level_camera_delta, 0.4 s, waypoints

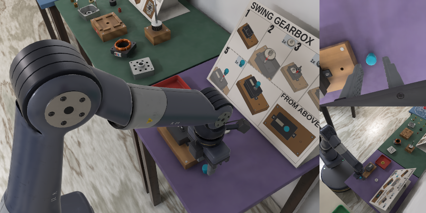R 76 696 407, 0 100 0, 48 0 -88, 37. Camera 1564, -5 75 66, 100 7 0

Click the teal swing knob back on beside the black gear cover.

R500503501500500500503
